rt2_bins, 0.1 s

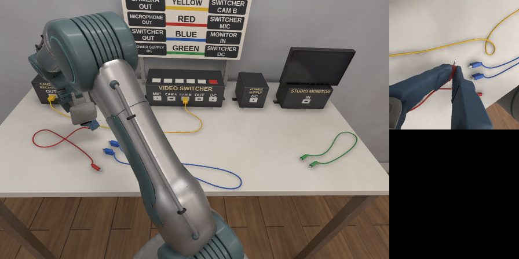R 349 489 68, 12 -22 -97, -45 -88 14, 7. Base. Camera -135 -13 637, 71 19 -68, 31 -95 5

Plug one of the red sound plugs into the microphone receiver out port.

0 133 130 127 129 125 139 239 128 128 128
